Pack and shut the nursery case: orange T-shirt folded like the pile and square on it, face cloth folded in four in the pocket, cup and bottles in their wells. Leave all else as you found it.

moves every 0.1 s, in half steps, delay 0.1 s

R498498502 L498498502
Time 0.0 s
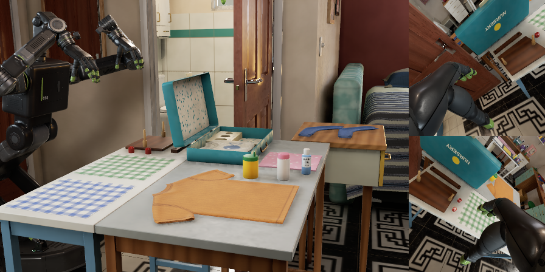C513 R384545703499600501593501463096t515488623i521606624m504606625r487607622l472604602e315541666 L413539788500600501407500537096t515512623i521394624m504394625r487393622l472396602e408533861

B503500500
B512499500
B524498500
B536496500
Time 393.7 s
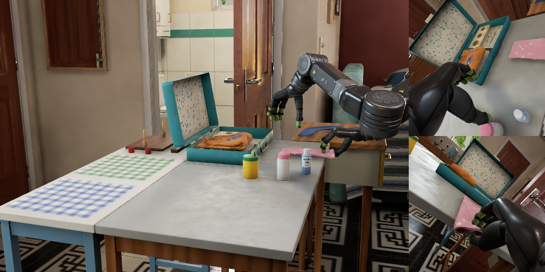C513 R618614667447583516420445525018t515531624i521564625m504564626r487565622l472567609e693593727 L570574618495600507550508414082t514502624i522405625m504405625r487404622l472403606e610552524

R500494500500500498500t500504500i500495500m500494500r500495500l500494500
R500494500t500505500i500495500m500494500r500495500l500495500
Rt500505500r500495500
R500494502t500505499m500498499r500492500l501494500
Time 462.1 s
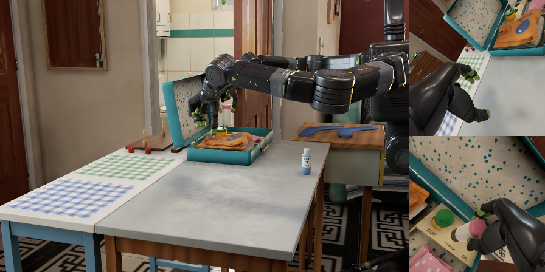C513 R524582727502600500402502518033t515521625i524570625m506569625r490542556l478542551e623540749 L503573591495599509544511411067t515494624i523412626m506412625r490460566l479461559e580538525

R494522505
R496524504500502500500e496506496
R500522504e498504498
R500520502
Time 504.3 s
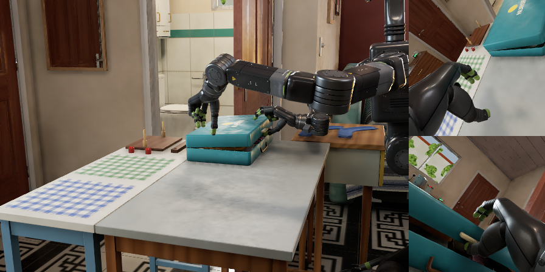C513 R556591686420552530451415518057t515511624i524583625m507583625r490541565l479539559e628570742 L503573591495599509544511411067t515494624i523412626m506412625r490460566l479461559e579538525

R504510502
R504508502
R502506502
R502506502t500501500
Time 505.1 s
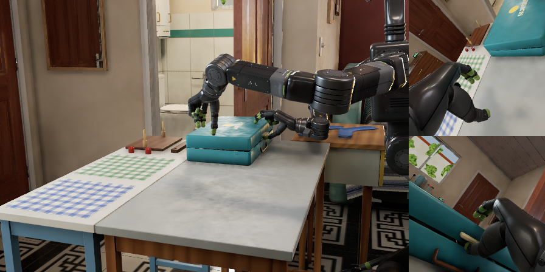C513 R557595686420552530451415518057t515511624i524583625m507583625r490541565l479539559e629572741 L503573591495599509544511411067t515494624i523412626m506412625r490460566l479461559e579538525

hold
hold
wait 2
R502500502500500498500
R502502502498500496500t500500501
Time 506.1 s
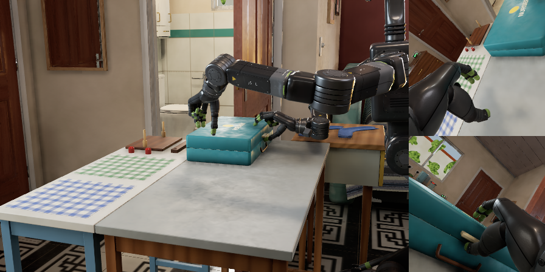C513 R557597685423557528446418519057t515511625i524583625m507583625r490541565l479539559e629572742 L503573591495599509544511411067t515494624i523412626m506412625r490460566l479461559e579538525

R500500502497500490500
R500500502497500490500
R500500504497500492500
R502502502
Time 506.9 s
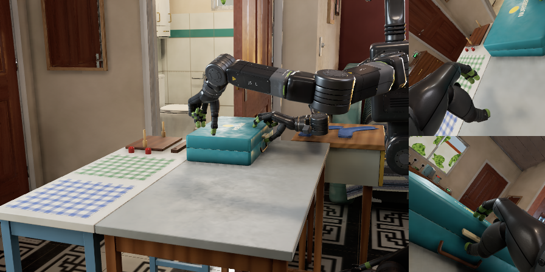C513 R557598685427563526441423522058t515511624i524584625m507584625r490541565l479539559e630571742 L503573591495599509544511411067t515494624i523412626m506412625r490460566l479461559e579538525

R500504502
R500504502
hold
hold
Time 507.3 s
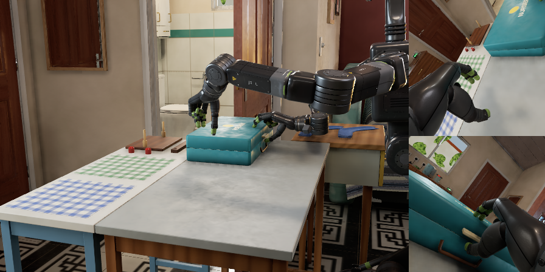C513 R557598685428564526440423522059t515511624i524584625m507585625r490541565l479539559e630571742 L503573591495599509544511411067t515494624i523412626m506412625r490460566l479461559e579538526

R502500502t500499500m499499500e494494499
R502496502t500498500i499500500m499500500
R506492499i499500500
R510490499500500498500t500497500i499501500m500501500
R516488496498500498500i500502500m500502500
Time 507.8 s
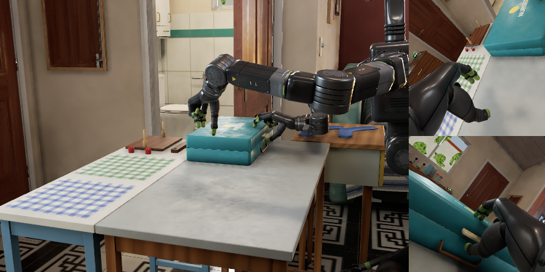C513 R557598685428564526439424522061t515509624i523585625m506585625r490541565l479539559e629570742 L503573591495599509544511411067t515494624i523412626m506412625r490460566l479461559e579538526

R521488494498500496500t500498500
R523486491498500496500t500497500i501504500m500504500
R523484493497500494500t500498500i501502500m501502500
R517478494497498490500t500495500i500505500m501505500
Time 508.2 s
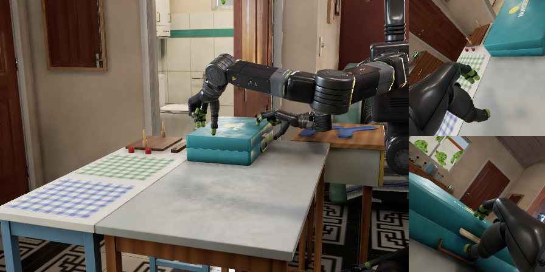C513 R561596684430567525437425523066t515506624i524588625m506588625r490541565l479539559e630571743 L503573591495599509544511411067t515494624i523412626m506412625r490460566l479461559e579538525

R515474494497496488500t500498500i500501500m500502500
R511466495494494485500t500493500i500506500m500507500e491474509
R507462495494494481500t500498500i500502500m500501500
R503456494494494479500t500493500i500507500m500506500
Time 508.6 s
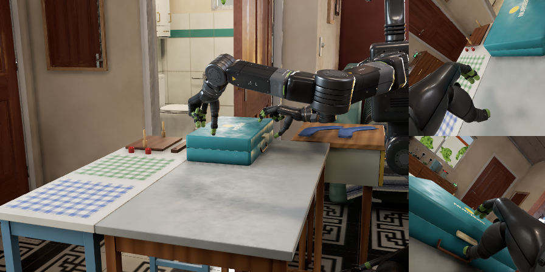C513 R564591682436574521430433523076t515501624i524592625m506593625r490541565l479539559e628566745 L503573591495599509544511411067t515494624i523412626m506412625r490460566l479461559e579538525

R503454494494492479500t500498500i500502500m500502500
R501452494494492479500t500493500i500507500m500507500
R500452496494492479500t500498500i500502500m500502500e487460508
R498452496494492481500t501494500i500505500m500506500e485458508
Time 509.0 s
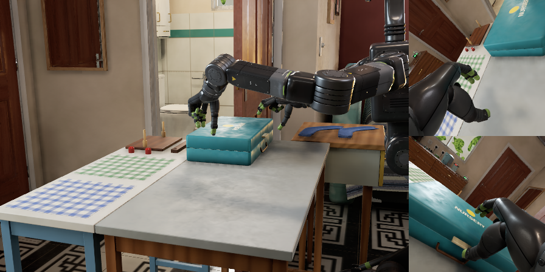C513 R564582681447584515419445522088t514496624i524598625m506598625r490541565l479539559e626560746 L503573591495599509544511411067t515494624i523412626m506412625r490460566l479461559e579538525

R496450498494492481500t501498500i500502500m500503500e487456508
R496452500496494480500t500496499i500504500m500505500
R494454501496494480500
R496456500496492480500t500497499i500503499m500503500
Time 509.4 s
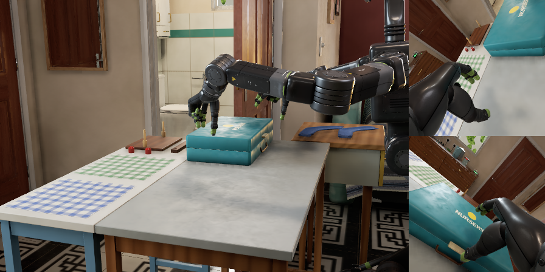C513 R564574680457590510412456520095t515492624i524602625m507602625r490541565l479539559e624553747 L503573591495599509544511411067t515494624i523412626m506412625r490460566l479461559e579539525

R494458499496492480500i500501500
R494460501496494482500t500498500i500502499m500502500
R494462501496494484500t500499500i500502499m500501500
R494466501496494486500t500498500i500502499m500502500
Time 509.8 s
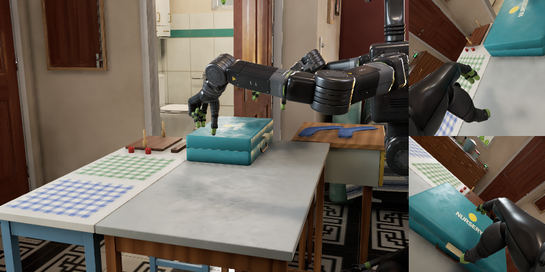C513 R563565679471596505406471516096t515489623i524604625m507605625r490541565l479539559e622546748 L503573591495599509544511411067t515494624i523412626m506412625r490460566l479461559e579539525

R494470501499494488500
R498482500499496492500e496480498
R500490502
hold
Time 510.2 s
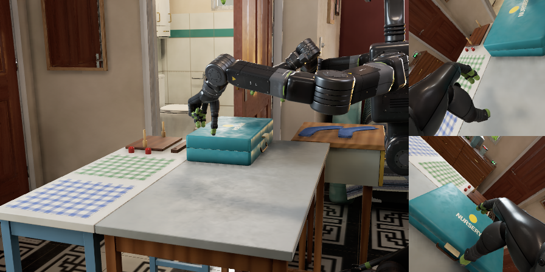C513 R561561679478598503403478513096t515487623i524605624m507606625r490541565l479539559e621542747 L503573591495599509544511411067t515494624i523412626m506412625r490460566l479461559e580538525

hold
hold
hold
hold
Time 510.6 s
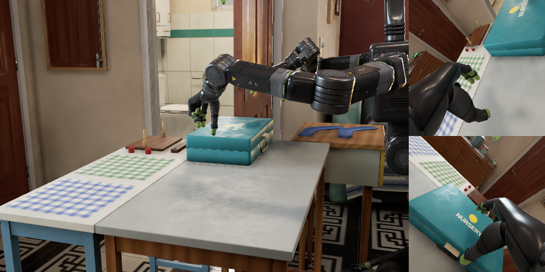C513 R561561679478598503403478513096t515487623i524605624m507606625r490541565l479539559e621542747 L503573591495599509544511411067t515494624i523412626m506412625r490460566l479461559e579538525

hold
hold
hold
hold
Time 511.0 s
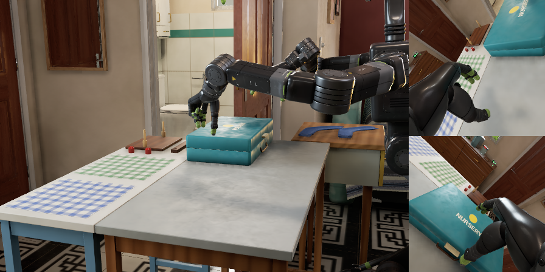C513 R561561679478598503403478513096t515487623i524605624m507606625r490541565l479539559e621542747 L503573591495599509544511411067t515494624i523412626m506412625r490460566l479461559e579538525

done
